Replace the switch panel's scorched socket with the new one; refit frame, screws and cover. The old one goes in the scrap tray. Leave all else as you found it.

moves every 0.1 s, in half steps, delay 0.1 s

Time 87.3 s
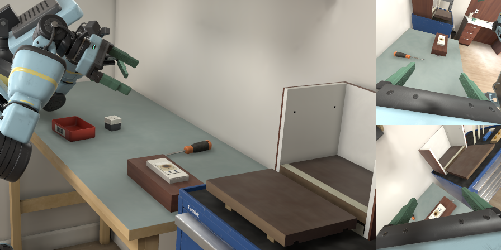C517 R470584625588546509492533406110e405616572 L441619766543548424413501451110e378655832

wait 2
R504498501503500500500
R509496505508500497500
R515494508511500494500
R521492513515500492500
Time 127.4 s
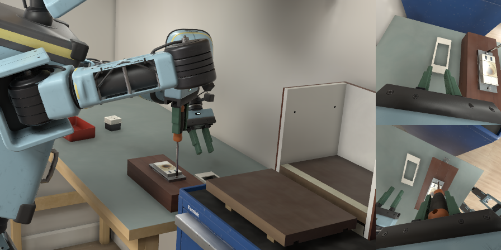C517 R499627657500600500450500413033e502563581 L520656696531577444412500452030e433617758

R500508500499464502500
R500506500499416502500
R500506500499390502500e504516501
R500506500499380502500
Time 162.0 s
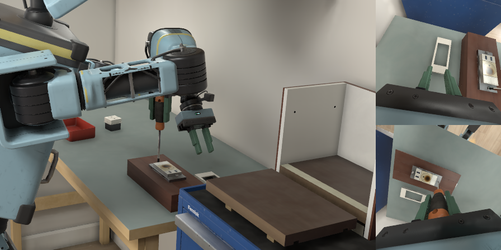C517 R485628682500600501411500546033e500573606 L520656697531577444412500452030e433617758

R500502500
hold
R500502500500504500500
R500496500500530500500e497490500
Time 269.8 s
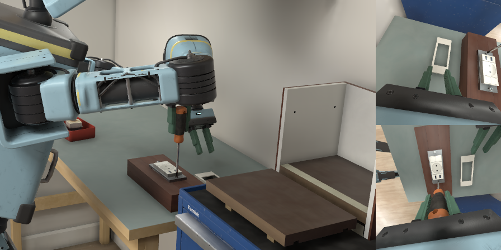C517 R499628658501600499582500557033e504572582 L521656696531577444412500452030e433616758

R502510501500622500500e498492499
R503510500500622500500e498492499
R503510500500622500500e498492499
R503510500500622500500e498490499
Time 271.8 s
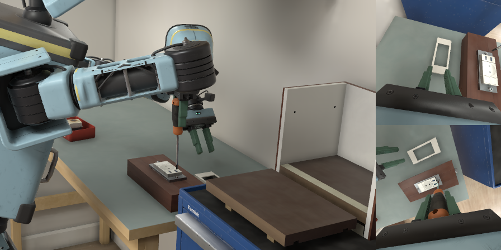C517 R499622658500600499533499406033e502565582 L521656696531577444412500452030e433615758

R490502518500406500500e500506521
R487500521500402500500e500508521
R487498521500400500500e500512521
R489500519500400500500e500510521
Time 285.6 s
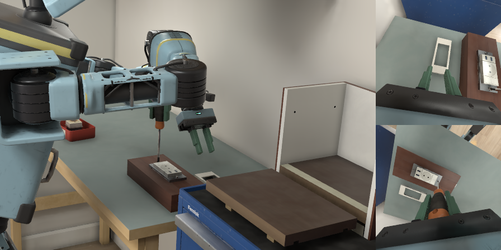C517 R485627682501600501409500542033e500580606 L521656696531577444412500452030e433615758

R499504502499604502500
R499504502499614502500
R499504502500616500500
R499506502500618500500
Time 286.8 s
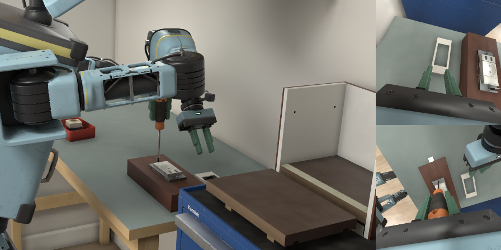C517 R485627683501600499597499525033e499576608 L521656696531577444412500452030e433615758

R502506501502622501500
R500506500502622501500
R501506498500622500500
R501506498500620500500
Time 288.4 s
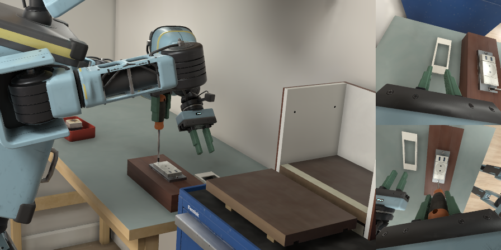C517 R486627682499600501436500423033e499570606 L521656696531577444412500452030e433616758

R500492500500434500500
R502492501500408500500
R502496501500396500500
R500498503500388500500
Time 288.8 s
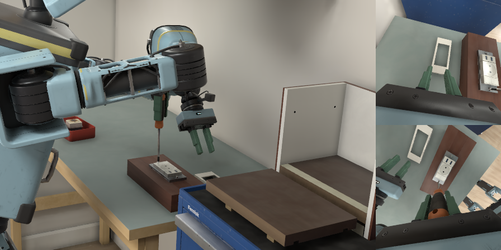C517 R486626682499600500474500403033e499571606 L521656696531577444412500452030e433615758

R497500503500386500500
R497500503500384500500
R499500502500382500500
R499500502500380500500
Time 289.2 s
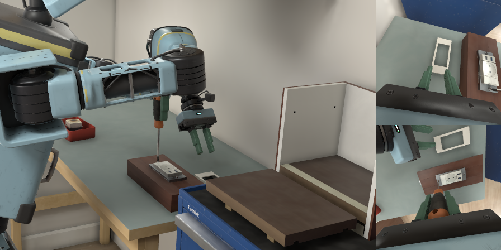C517 R486626682499600499555500417033e499574607 L521656696531577444412500452030e433615758

R499502502500380500500
R497500500500382500500
R497500500500382500500
R498500499500380500500
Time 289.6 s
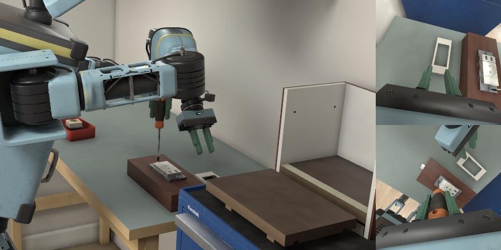C517 R485626683500600499600500491033e499576608 L521656696531577444412500452030e433615758

R497500497500380500500
R497500497500380500500
R498500499500380500500
R500500500500380500500
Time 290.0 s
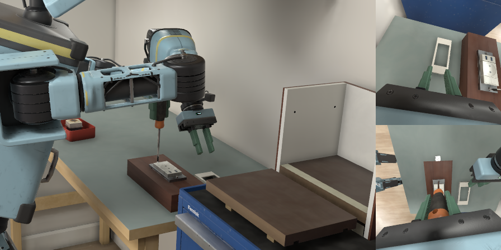C517 R485626682501600500569500572033e500578607 L521656696531577444412500452030e433615758

R500500497500380500500e501498498
R500500497498382499500
R500500497498386499500
R501498498500386500500
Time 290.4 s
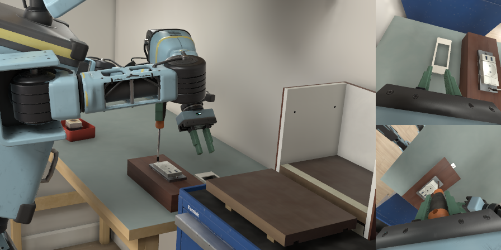C517 R485626682501600500487500599033e500578607 L521656696530577444412500453030e433616758

R503500497499386502500
R501504498500396500500
R503512500500412500500
R502512501498460499500
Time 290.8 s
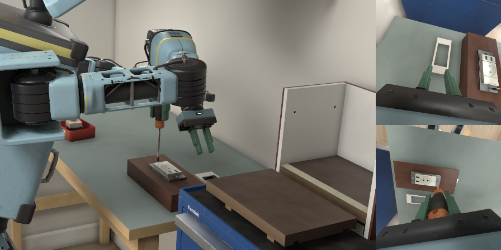C517 R485627682501600501418500558033e500580606 L521656696531577444412500452030e433616758

R498508499500524500500
R498506499500574500500
R500506500499602502500
R499506502499612502500
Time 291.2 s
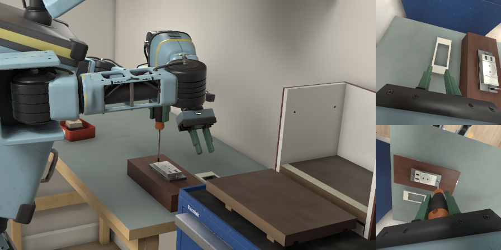C517 R485627682501600502422500563033e500581606 L521656696531577444412500452030e433616758

R499506502499616502500
R499506502500618500500
R499506502500620500500
R499506502502622501500
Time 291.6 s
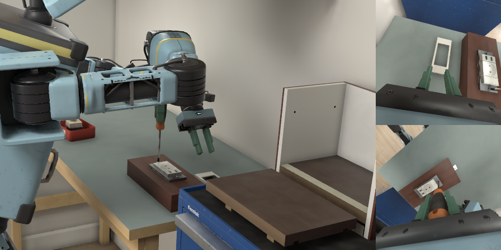C517 R485627682502600500495500600033e500580607 L521656696531577444412500452030e433616758

R500506503502622501500e499494502
R500506503500622503500
R500506503502622501500
R500506503500622500500
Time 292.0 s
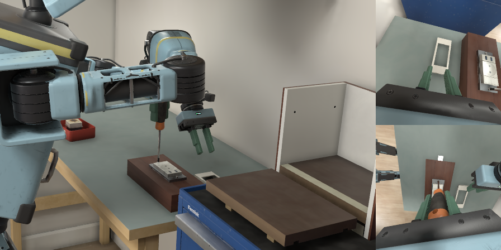C517 R485627683501600499575500567033e500578608 L521656696531577444412500452030e433615758

R502506501502624501500
R502506501502624501500
R502506501502622501500
R500506500500620500500
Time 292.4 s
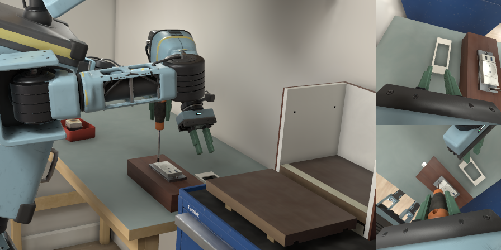C517 R486627682500600499598500483033e500578608 L521656696531577444412500452030e433616758

R500506500500620500500
R501506498502618501500e501490493
R501506498502616501500
R501508498500616500500
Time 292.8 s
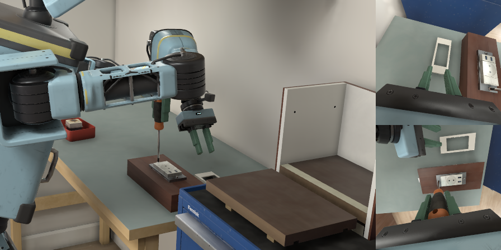C517 R486627682499600499550500413033e500576607 L521656696531577444412500452030e433615758

R498508499500616500500
R500508497500614500500
R500508497500600500500
R501508498500580500500
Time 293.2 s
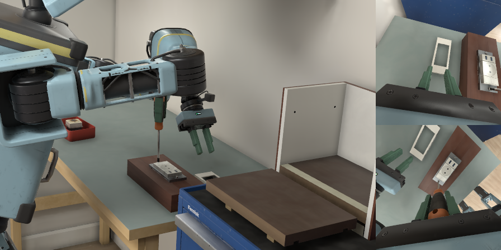C517 R486627682499600500478500402033e500574606 L521656696531577444412500452030e433615758

R500508500500546500500
hold
hold
R500506500500496500500
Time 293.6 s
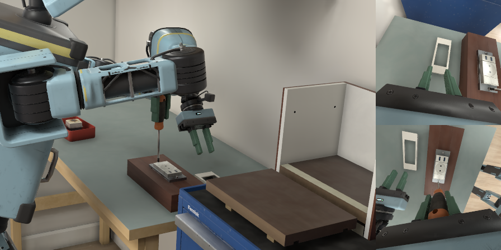C517 R485627682500600501437501422033e500573605 L521656696531577444412500452030e433615758

R502500501500470500500
R502494501500438500500
R502492501498412499500
R500494503498396499500
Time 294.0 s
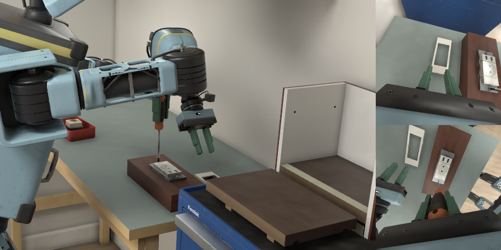C517 R486627682499600501457500410033e500574605 L521656696531577444412500452030e433615758

R499500504500388500500
R499500502500386500500
R500500500500384500500
R499500502500382500500
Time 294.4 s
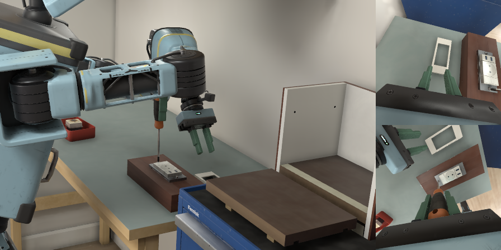C517 R486626682500600500536500407033e500575607 L521656696531577444412500452030e433615758

R499500502500380500500
R499500502500380500500
R497500500500380500500
R497500500500380500500
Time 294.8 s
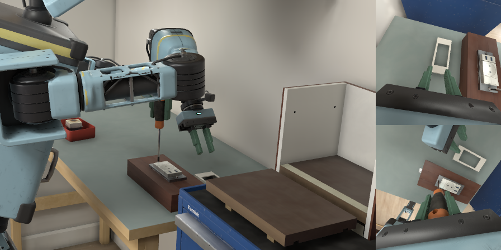C517 R486626682500600499595500469033e500577607 L521656696531577444412500452030e433615758

R497500500500380500500
R497500500500380500500
R498500499500380500500
R498500496498380499500
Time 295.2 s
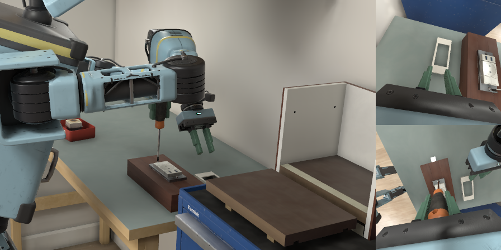C517 R485626683501600500583500555033e500579608 L521656696531577444412500452030e433615758

R498500496498380499500
R498500499500382500500
R501500498499382502500
R501500498500384500500
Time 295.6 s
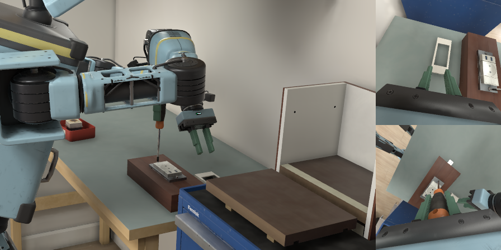C517 R485626682501600500509500600033e500580607 L521656696531577444412500452030e433615758

R501500498500386500500
R501500498500388500500
R501504498498396499500
R501512498498412499500
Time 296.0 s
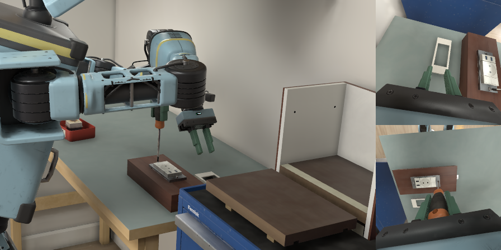C517 R485626682501600501430500572033e500581606 L521656696531577444412500452030e433615758

R501512498500460500500
R498508499499524502500
R498508499499574502500
R497508500499602502500
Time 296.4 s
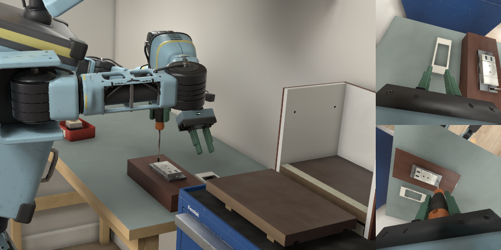C517 R485627682501600502410500544033e500582606 L521656696531577444412500452030e433615758

R499508502499614502500e500494503
R499508502499616502500
R499508502499618502500
R499508502500620500500
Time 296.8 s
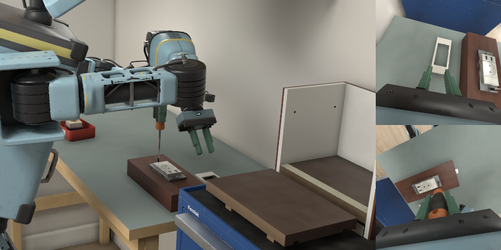C517 R485627682502600500474500597033e500580607 L521657696530577444412500453030e433616758

R499508502502622501500
R499508502502622501500
R500508503500622503500
R500508503500622503500
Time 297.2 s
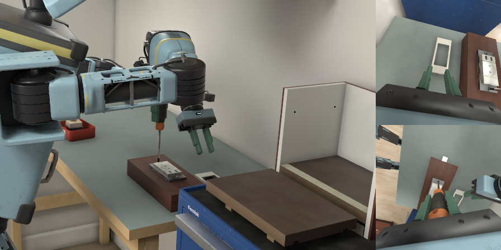C517 R485627682502600500549499587033e500580607 L521656696531577444412500452030e433616758

R502508501502622501500
R500508500502622501500
R502508501502622501500
R502508501500622500500
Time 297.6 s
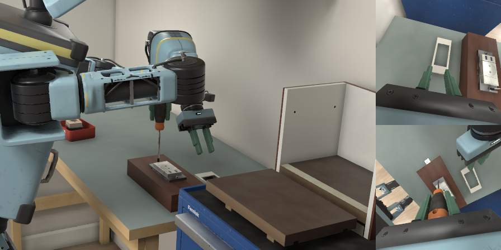C517 R485627682501600499600499506033e500579608 L521656696531577444412500452030e433616758

R502508501500622500500
R500508500502620501500
R501508498502618501500e501492493
R501508498500616500500
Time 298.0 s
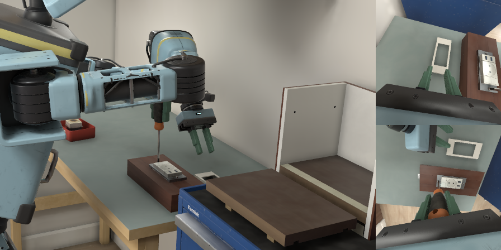C517 R486627682500600499567500426033e500578607 L521656696531577444412500452030e433616758

R500508500500616500500
R501508498500618500500
R501508498500614500500
R500508497500600500500
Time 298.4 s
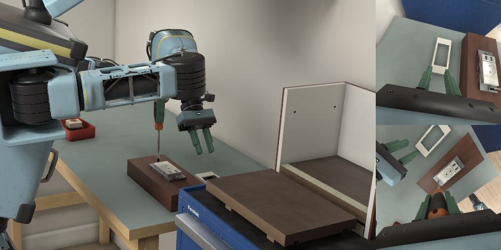C517 R486627682499600500499500400033e500576606 L521656696531577444412500452030e433616758

R498508499500578500500
R500508500500544500500
hold
hold
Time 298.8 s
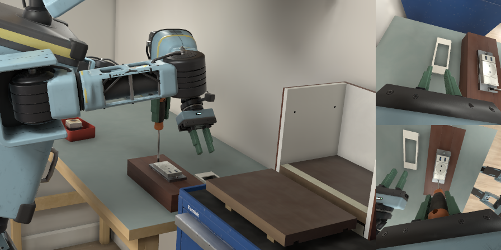C517 R485628682500600501438501422033e500575606 L521656696531577444412500453030e433615758

R500508500500498500500
R500500500500472500500
R500494500500438500500
R502492501500412500500
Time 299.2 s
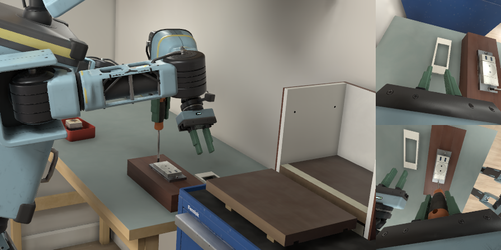C517 R485628682500600501444501417033e500575606 L521656696531577444412500452030e433616758

R502496501500394500500
R500500503500388500500
R499500504500386500500
R499500502498384499500
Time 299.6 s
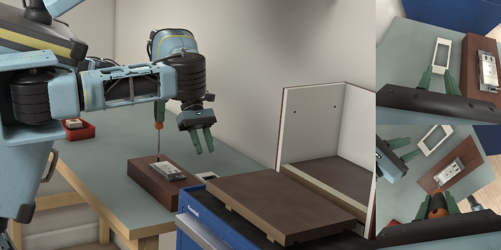C517 R486627682499600500515500401033e500577606 L521656696531577444412500452030e433615758

R497500500498382499500
R497500500500380500500
R499500502500380500500
R499500502500380500500
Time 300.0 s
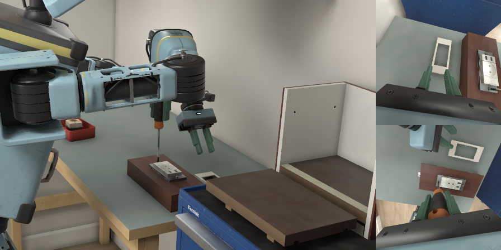C517 R485627682500600499586500449033e500578607 L521656696531577444412500452030e433615758

R497500500500382500500
R497500500500380500500
R498500499500380500500
R498500499499380502500
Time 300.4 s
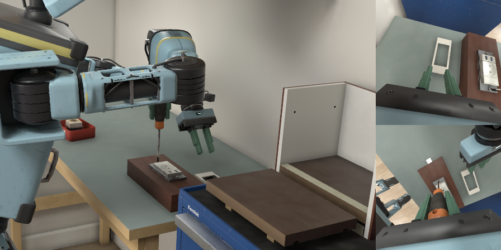C517 R485627683501600499597499524033e500579608 L521656696531577444412500452030e433615758

R498500499499380502500
R498500499500380500500
R500500497500382500500
R500500497500382500500
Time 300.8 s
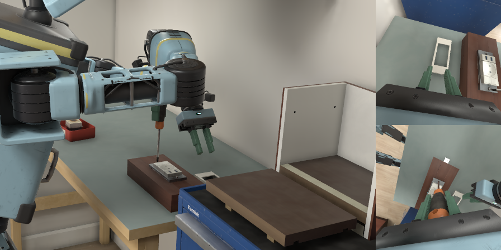C517 R485627682501600500531500595033e500581607 L521656696531577444412500452030e433615758

R500500497500384500500
R501500498498386499500
R501500498498386499500
R501504498500396500500
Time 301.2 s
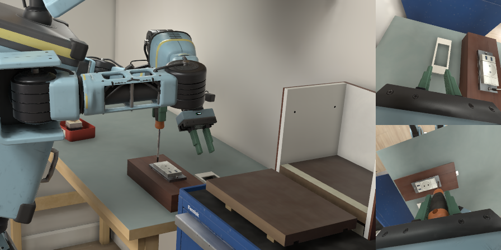C517 R485627682501600500447500585033e500581607 L521656696531577444412500452030e433615758

R501512498500412500500
R501512498500460500500
R498508499499524502500
R497508500499574502500
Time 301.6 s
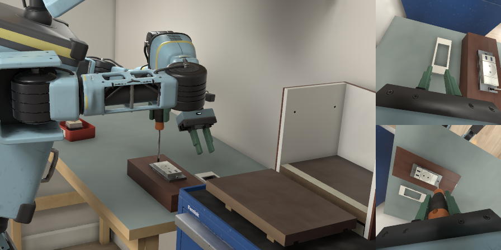C517 R485628682501600502409501541033e500582606 L521656696531577444412500452030e433615758

R497508500499602502500
R497508500500614503500
R499508502500616503500
R499508502500616503500e500496503
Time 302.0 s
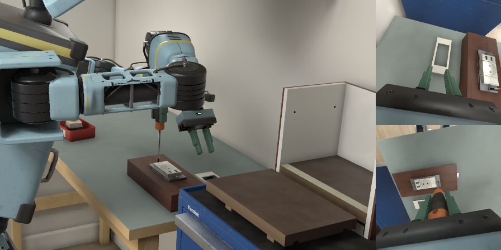C517 R485628682502600501454500589033e500582607 L521656696531577444412500452030e433616758

R499508502500620503500
R499508502500622503500
R499508502500622503500
R499508502500622503500
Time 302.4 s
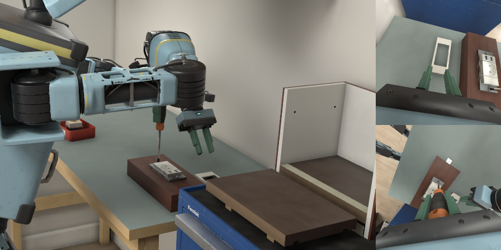C517 R485628682502600500539499592033e500581607 L521656696531577444412500453030e433616758

R499508502500624503500
R500508503500622503500
R502508501502622501500
R500508500502622501500
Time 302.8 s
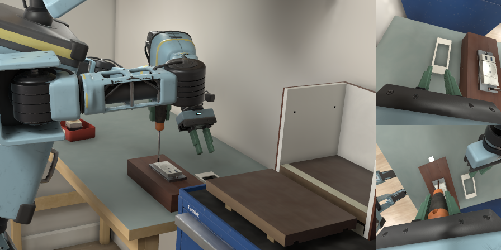C517 R485628682501600499596499527033e500580608 L521656696531577444412500452030e433616758

R502508501502622501500
R502508501500622500500
R502508501500620500500
R501508498502616501500
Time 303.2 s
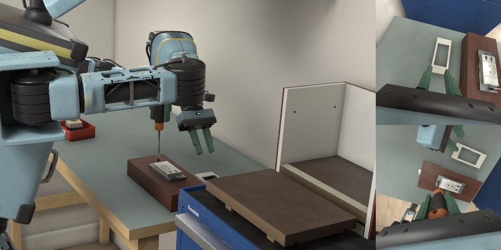C517 R486628682500600499581500442033e500580607 L521656696531577444412500452030e433616758

R501508498502616501500
R501508498500618500500
R500508500500618500500
R501508498500614500500
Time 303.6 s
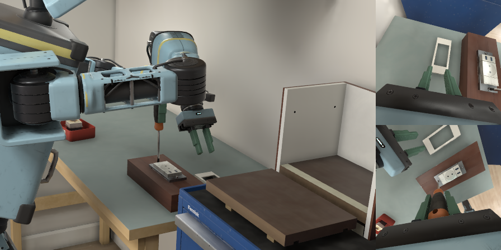C517 R486628682499600500510500400033e500579607 L521656696531577444412500452030e433616758

R500508497500598500500
R500508497500578500500
R500508500500546500500
hold
